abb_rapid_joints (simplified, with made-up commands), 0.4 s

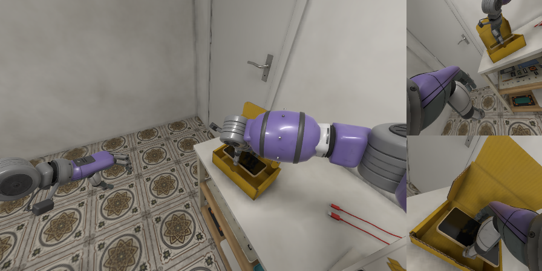R joints 105 25 -99 91 46 -93 117, 570 -118 859, 0 0 -100, 69 -73 0, 70, tips 15 5 125, 21 90 126, 4 90 126, -13 90 121. L joints 70 92 -73 121 85 -13 -11, 429 293 890, 21 -15 -97, -79 55 -26, 56, tips 15 -12 125, 21 -82 125, 4 -83 126, -13 -82 122. Torso joints 425. Base. Camera 172 6 1314, 74 6 -67, 8 -100 0
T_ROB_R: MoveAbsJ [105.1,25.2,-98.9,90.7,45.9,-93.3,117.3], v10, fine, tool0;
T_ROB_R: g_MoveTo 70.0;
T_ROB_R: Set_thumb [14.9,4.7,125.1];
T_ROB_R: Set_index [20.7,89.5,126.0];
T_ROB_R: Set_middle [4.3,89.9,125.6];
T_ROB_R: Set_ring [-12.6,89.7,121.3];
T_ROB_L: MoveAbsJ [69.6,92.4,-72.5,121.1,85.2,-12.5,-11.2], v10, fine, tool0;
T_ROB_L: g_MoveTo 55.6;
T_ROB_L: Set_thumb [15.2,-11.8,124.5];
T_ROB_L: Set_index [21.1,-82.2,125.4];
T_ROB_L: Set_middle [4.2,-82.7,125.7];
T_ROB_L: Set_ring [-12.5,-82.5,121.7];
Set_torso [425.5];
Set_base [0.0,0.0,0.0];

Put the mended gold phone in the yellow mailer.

T_ROB_R: MoveAbsJ [99.1,23.8,-100.4,84.2,40.7,-87.2,117.5], v150, fine, tool0;
T_ROB_R: g_MoveTo 55.4;
T_ROB_R: Set_thumb [14.9,40.8,120.1];
T_ROB_R: Set_index [19.9,69.4,125.1];
T_ROB_R: Set_middle [4.1,78.7,124.7];
T_ROB_R: Set_ring [-11.9,84.0,121.3];
T_ROB_L: MoveAbsJ [69.6,92.4,-72.6,121.2,85.2,-12.5,-11.1], v10, fine, tool0;
T_ROB_L: g_MoveTo 55.9;
T_ROB_L: Set_thumb [15.1,-12.5,125.0];
T_ROB_L: Set_index [21.2,-82.0,125.4];
T_ROB_L: Set_middle [4.2,-82.6,125.7];
T_ROB_L: Set_ring [-12.5,-82.6,121.7];
Set_base [0.1,0.0,0.0];
